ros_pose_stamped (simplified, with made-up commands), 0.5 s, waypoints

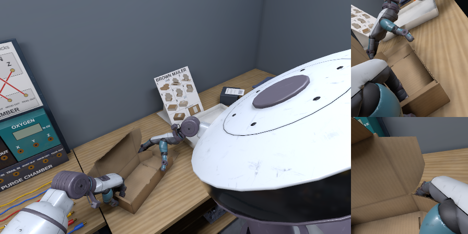R 720 -61 52, -25 73 -64, 97 22 -13, 119, tips 21 -27 144, 30 144 145, 5 142 148. L 632 141 41, 1 0 -100, -41 91 -1, 0, tips 22 -48 151, 24 -72 153, 9 -56 78. Base. Camera 16 202 808, 70 -42 -57, -56 -82 -9
right_pose: {position: {x: 0.7200, y: -0.0609, z: 0.0523}, orientation: {x: -0.587, y: -0.688, z: -0.218, w: 0.367}}
right_gripper: {position: 0.1190}
right_thumb: {thumb_x: 0.0209, thumb_y: -0.0269, thumb_z: 0.1439}
right_index: {index_x: 0.0297, index_y: 0.1438, index_z: 0.1447}
right_middle: {middle_x: 0.0053, middle_y: 0.1424, middle_z: 0.1478}
left_pose: {position: {x: 0.6321, y: 0.1406, z: 0.0407}, orientation: {x: -0.208, y: 0.978, z: -0.002, w: 0.004}}
left_gripper: {position: 0.0000}
left_thumb: {thumb_x: 0.0218, thumb_y: -0.0475, thumb_z: 0.1515}
left_index: {index_x: 0.0243, index_y: -0.0722, index_z: 0.1530}
left_middle: {middle_x: 0.0088, middle_y: -0.0557, middle_z: 0.0779}
base: {forward: 0.0000, left: 0.0000, turn_left: 0.000}

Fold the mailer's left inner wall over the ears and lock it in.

right_pose: {position: {x: 0.6891, y: -0.0586, z: 0.0508}, orientation: {x: -0.670, y: -0.608, z: -0.263, w: 0.335}}
right_thumb: {thumb_x: 0.0220, thumb_y: -0.0269, thumb_z: 0.1439}
right_index: {index_x: 0.0294, index_y: 0.1435, index_z: 0.1447}
right_middle: {middle_x: 0.0054, middle_y: 0.1412, middle_z: 0.1479}
left_pose: {position: {x: 0.6573, y: 0.1593, z: 0.0377}, orientation: {x: -0.077, y: 0.997, z: -0.002, w: 0.003}}
left_thumb: {thumb_x: 0.0226, thumb_y: -0.0586, thumb_z: 0.1475}
left_index: {index_x: 0.0257, index_y: -0.0631, index_z: 0.1496}
left_middle: {middle_x: 0.0087, middle_y: -0.0564, middle_z: 0.0784}
base: {forward: 0.0000, left: 0.0001, turn_left: 0.000}
